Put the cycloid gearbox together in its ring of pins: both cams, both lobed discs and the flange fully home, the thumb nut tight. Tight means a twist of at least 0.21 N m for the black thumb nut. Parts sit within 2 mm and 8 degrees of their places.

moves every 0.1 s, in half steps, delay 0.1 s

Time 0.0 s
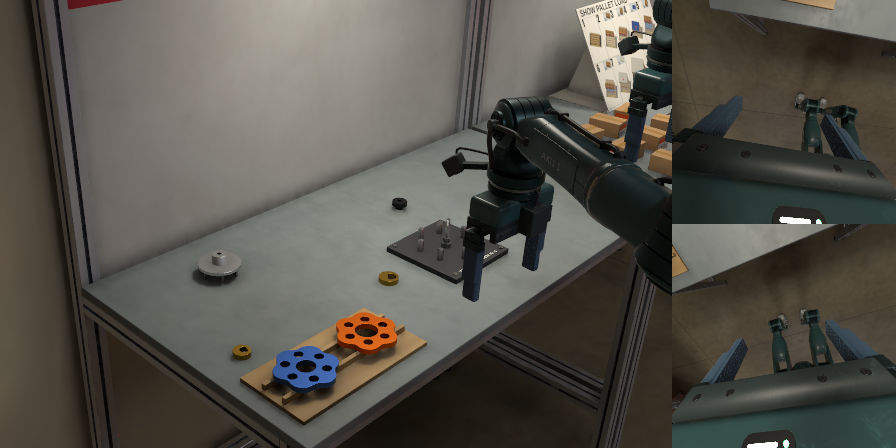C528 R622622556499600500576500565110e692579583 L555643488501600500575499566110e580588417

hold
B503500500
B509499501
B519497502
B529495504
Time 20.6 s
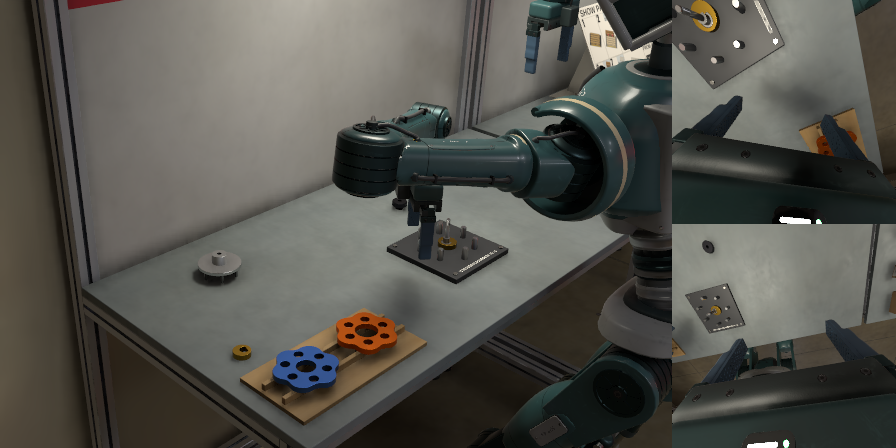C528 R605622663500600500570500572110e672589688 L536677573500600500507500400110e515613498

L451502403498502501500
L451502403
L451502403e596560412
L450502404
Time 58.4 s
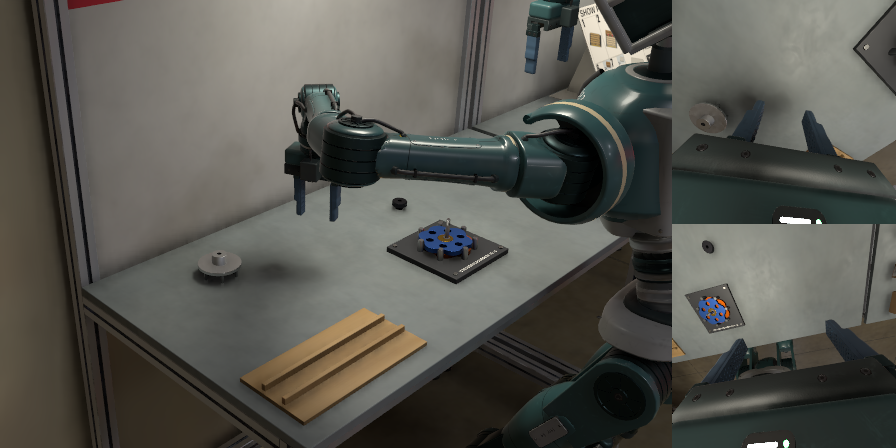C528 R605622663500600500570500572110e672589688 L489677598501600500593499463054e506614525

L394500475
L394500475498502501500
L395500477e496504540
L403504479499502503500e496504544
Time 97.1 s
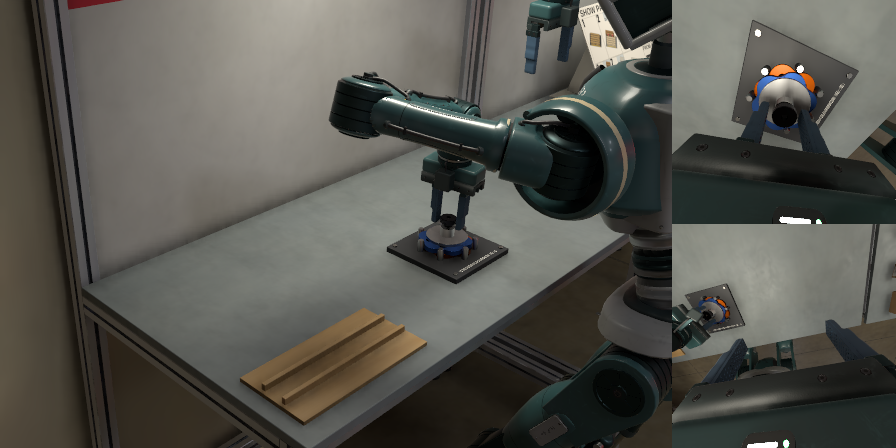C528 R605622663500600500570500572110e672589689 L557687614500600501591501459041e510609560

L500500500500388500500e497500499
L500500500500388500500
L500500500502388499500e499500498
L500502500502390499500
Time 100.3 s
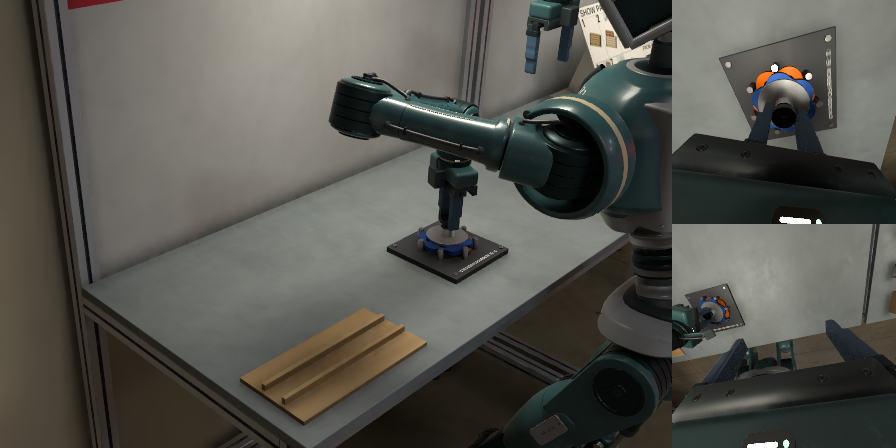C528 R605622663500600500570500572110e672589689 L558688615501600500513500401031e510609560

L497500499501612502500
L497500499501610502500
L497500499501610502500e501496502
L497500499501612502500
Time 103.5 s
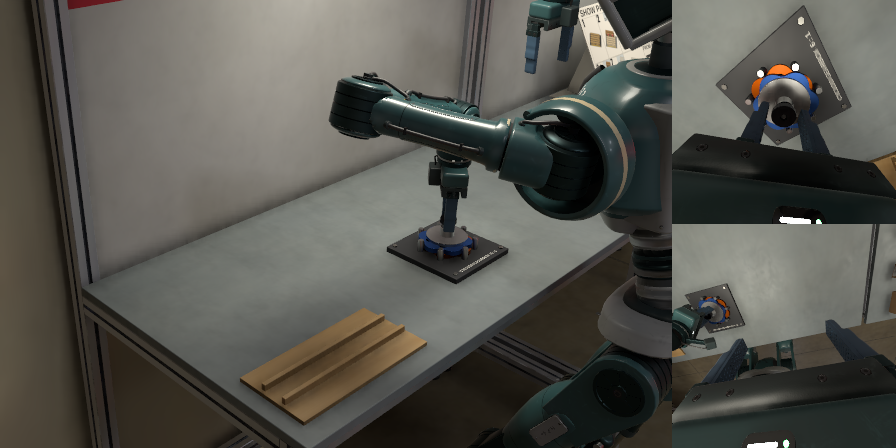C528 R605622663500600500570500572110e672589689 L557688614500600501514501401041e510609560

L500500500502388499500
L500500500500388500500e497502499
L500500500499388498500
L500500500500390500500e502496503
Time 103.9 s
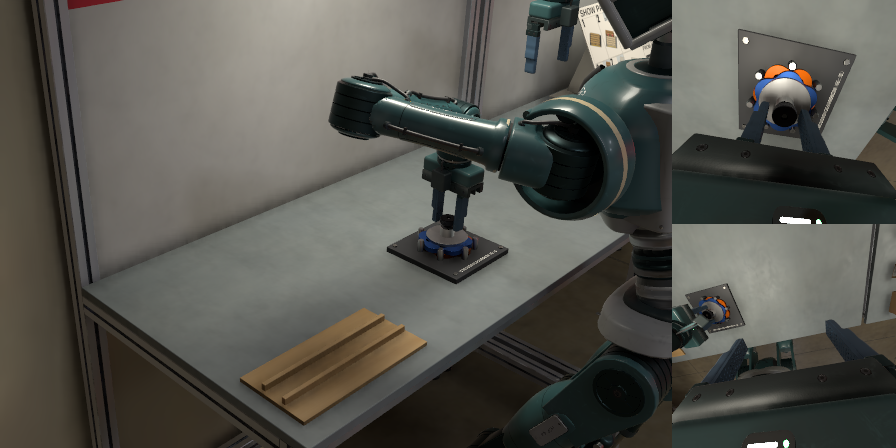C528 R605622663500600500570500572110e672588689 L557688614500600501581501442041e510609560

L500502500502390499500
L500500500502388499500
L500500500502388499500e501500502
L500500500500388500500
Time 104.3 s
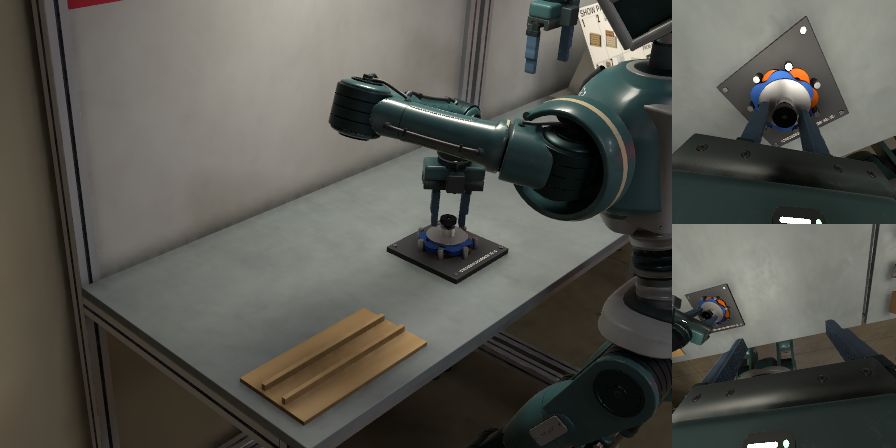C528 R605622663500600500570500572110e672589689 L557688614499600501598501519041e510610560

L500500500499390498500
L500500500501390497500
L499500498502388499500e499498498
L500500500500388500500
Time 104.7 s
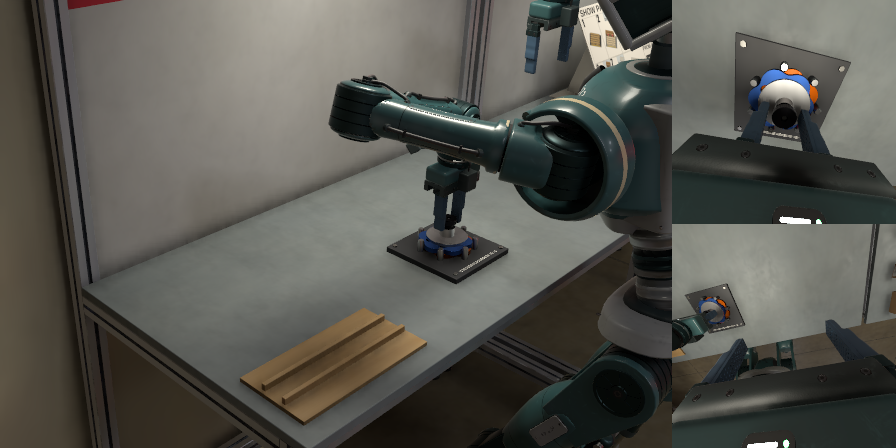C528 R605622663500600500570500572110e672589689 L557688614500600500555500584041e509610560

L500500500500396500500
L502502499500434500500
L500500500500474500500
hold
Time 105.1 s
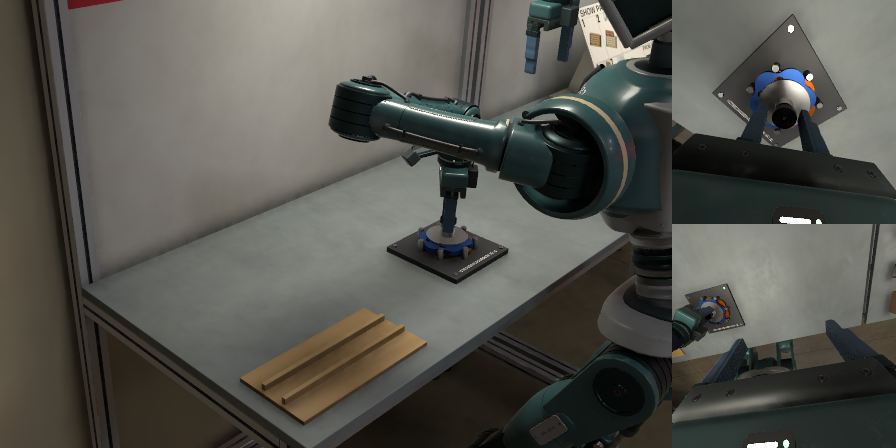C528 R605622663500600500570500572110e672588689 L557688614499600500508500600041e509611560

L500500500500500500460
L500500500
hold
hold
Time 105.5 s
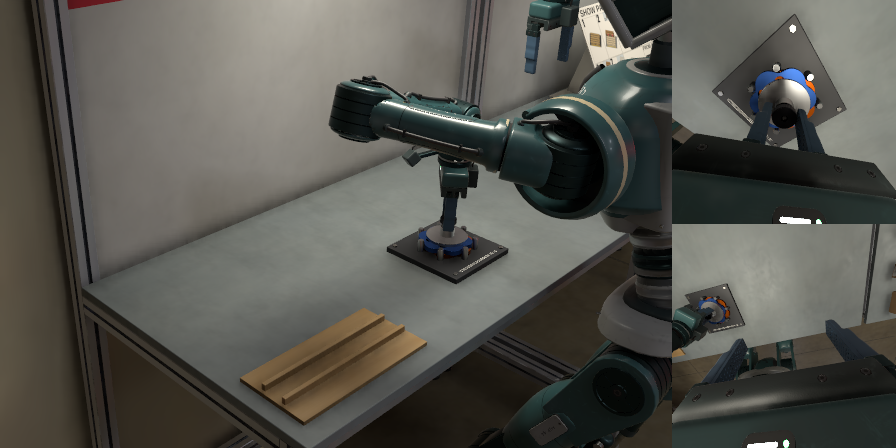C528 R605622663500600500570500572110e672588689 L557688615499600500508500600031e509611560

hold
hold
L500500500500508500500
L500500500500546500500
L500500500500588500500e503490501
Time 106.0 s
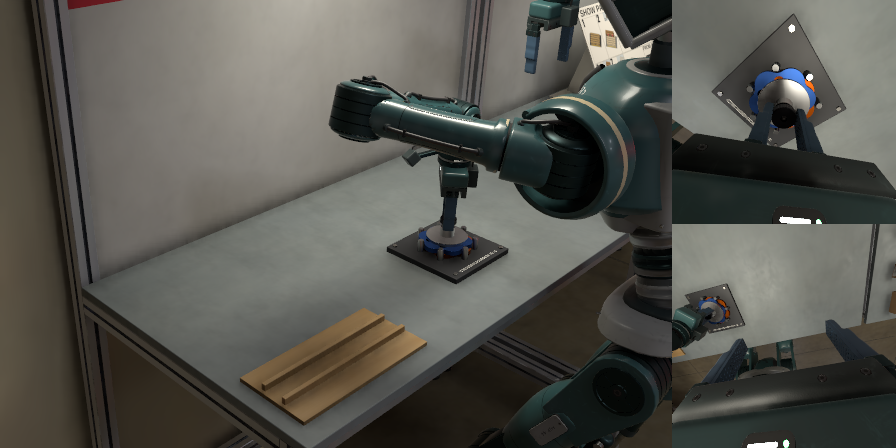C528 R605622663500600500570500572110e672588689 L557688615499600500513500599030e509611560

L500500500500610500500
L499500498500614500500
L499500498498614501500
L499500498499614503500e501494502
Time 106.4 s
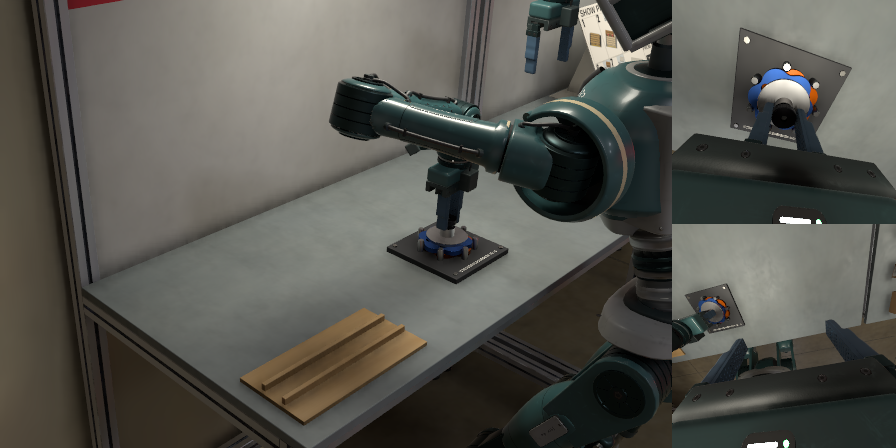C528 R605622663500600500570500572110e672589688 L557688615500600501579500561030e510610560

L499500498499614503500
L499500498499614503500
L499500498498614501500e500496500
L499500498499614503500
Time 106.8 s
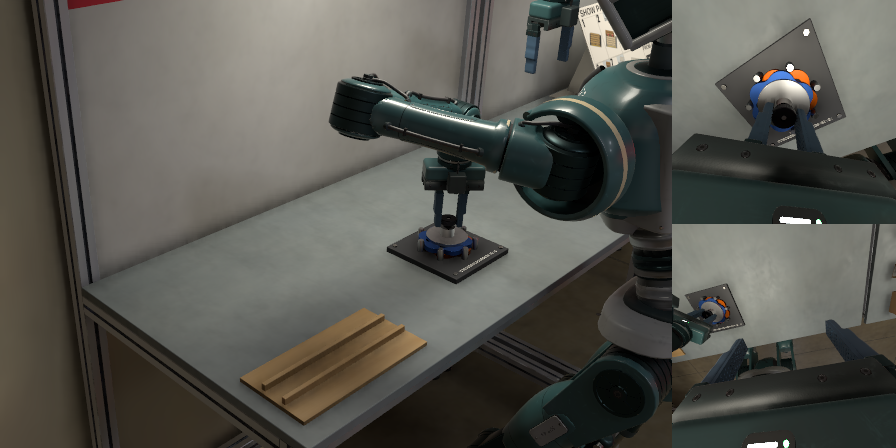C528 R605622663500600500570500572110e672589689 L558688615500600501599500484030e510610560

L499500498499614503500
L499500498499614503500e501496502
L497500499499614503500
L497500499499614503500
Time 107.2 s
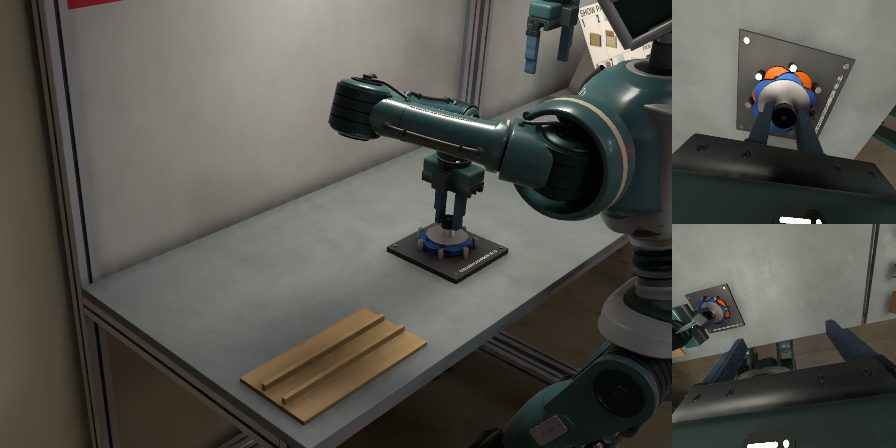C528 R605622663500600500570500572110e672589689 L558688615501600501555500416030e510609560

L497500499499614503500e502494503
L497500499501614502500
L497500499501614502500
L497500499501614502500
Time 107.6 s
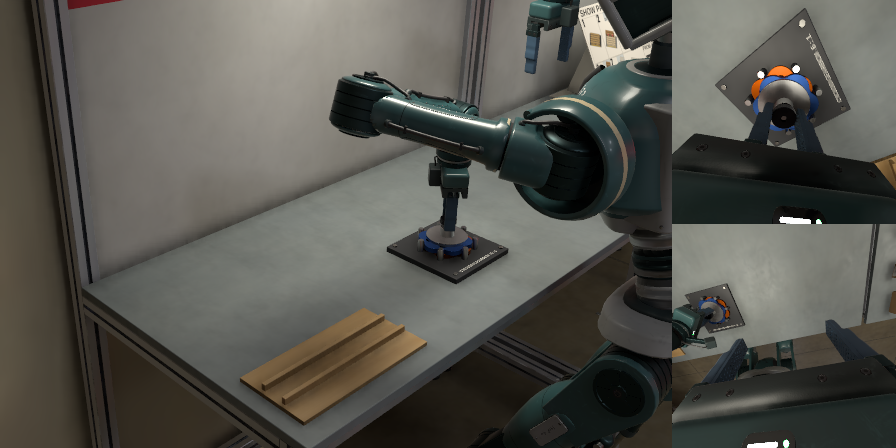C528 R605622663500600500570500572110e672589689 L558688614502600500476500403030e510609560

L497500499501614502500e500496500
L497500499501610502500
L498500501501590502500
L498500501501568502500
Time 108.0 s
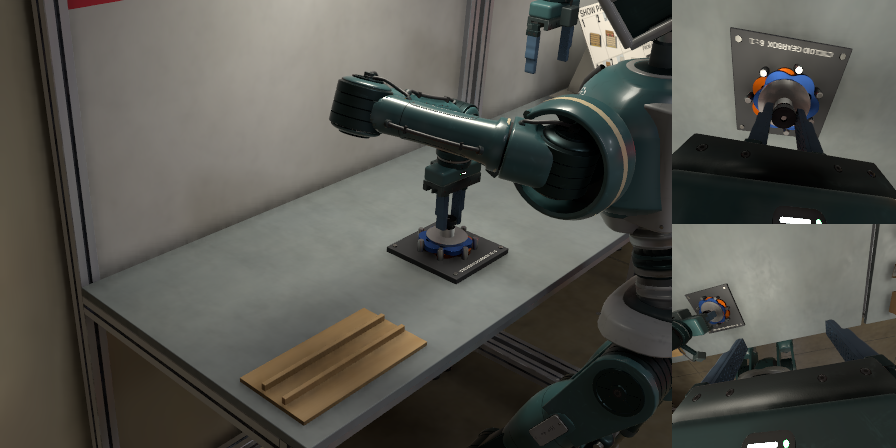C528 R605622663500600500570500572110e672589689 L558688614501600500414501449030e510609560

L498500501501552502500
L498500501501540502500e500494500
L498500501501532502500
L498500501500526500500
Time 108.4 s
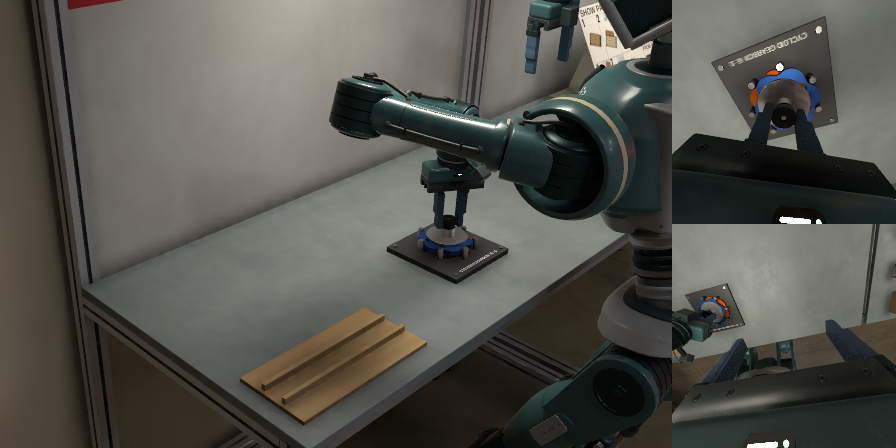C528 R605622663500600500570500572110e672588689 L558688614501600500402501481031e510609560

L498500501500516500500
hold
hold
L498500501500502500532
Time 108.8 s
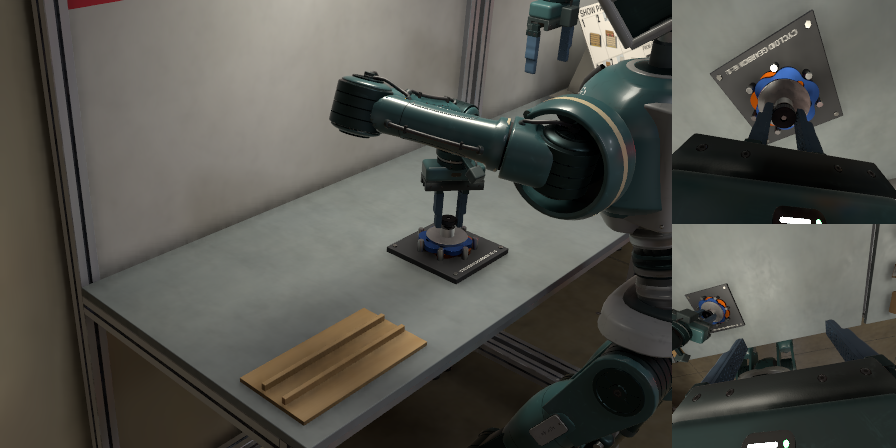C528 R605622663500600500570500572110e672589689 L558688614501600500400501490031e510609560

hold
hold
hold
hold
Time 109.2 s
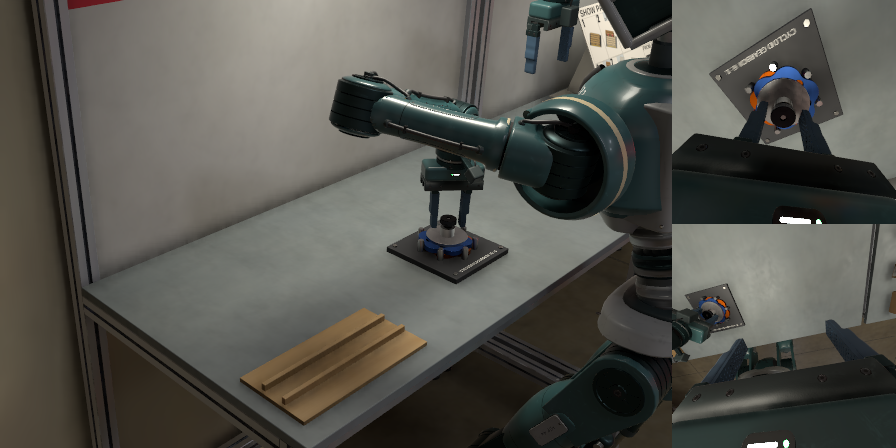C528 R605622663500600500570500572110e672589689 L557688615501600500400501491054e510609560

hold
L502498499
L502488499
L500476500
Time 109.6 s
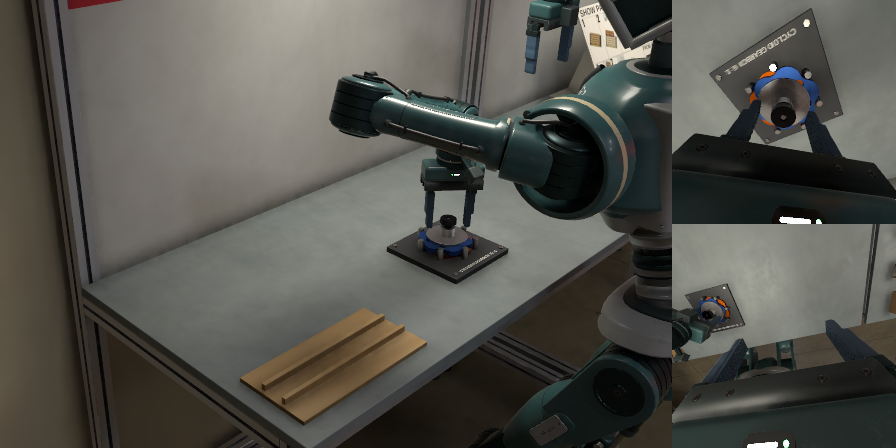C528 R605622663500600500570500572110e672589689 L558688614501600500400501491063e510609560

L500460500
L500446500
L502432499e503462486
L502426499e504458484
